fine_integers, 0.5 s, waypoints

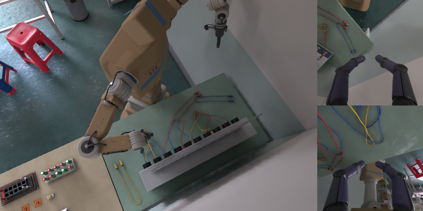R 180 -366 994, -15 36 -92, -92 -40 -1, 25, tips 0 -21 146, 0 21 146. L 364 299 1172, 20 5 -98, -26 97 0, 24, tips 0 21 146, 0 -20 146. Base. Camera 357 -555 2144, -14 32 -94, 90 43 1
18018,-36628,99407,-24081,15746,4760,2509,0,-2109,14623,0,2059,14642,36409,29893,117219,-3837,29052,400,2429,0,2109,14583,0,-1980,14611,0,0,0

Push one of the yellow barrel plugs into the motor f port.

12487,-53017,90851,-27700,9833,5962,2542,0,-2160,14616,0,2057,14639,36445,29875,117215,-3840,29051,402,2449,0,2085,14586,0,-1931,14604,8,10,4
